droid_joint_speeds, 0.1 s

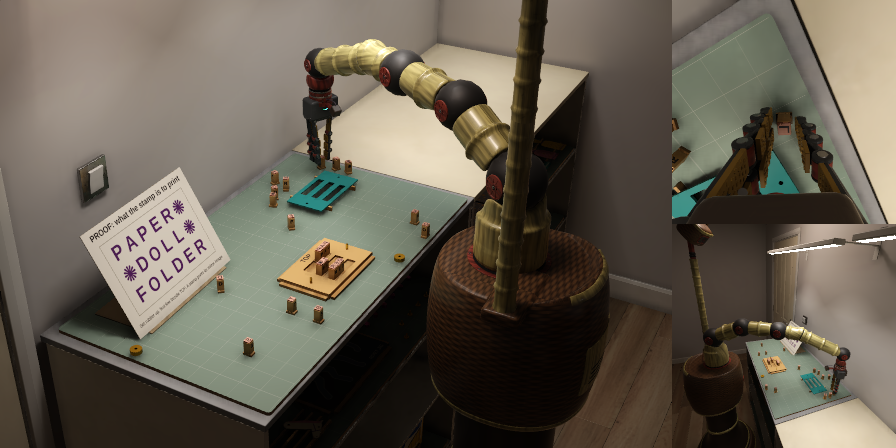R joints 30 65 14 31 0 69 -5, 754 -423 963, -1 0 -100, -43 -90 0, 26. Torso joints 331. Base. Camera -510 1759 2228, 42 -75 -51, -87 -49 0

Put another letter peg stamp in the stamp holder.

[0.00, 0.00, 0.00, 0.00, 0.00, 0.00, 0.00, 0.80, 0.000, 0.000, 0.000, 0.00]
